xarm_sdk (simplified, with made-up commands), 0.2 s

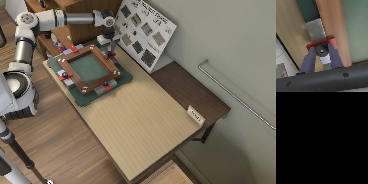R 761 251 78, 0 0 -100, -100 4 0, 29. Base. Camera 260 -658 1028, 39 49 -78, 82 -58 5
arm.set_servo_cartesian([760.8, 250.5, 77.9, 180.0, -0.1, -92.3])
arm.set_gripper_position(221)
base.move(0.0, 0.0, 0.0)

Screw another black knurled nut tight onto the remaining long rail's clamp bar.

arm.set_servo_cartesian([760.8, 250.5, 77.9, 180.0, -0.1, -122.8])
arm.set_gripper_position(1)
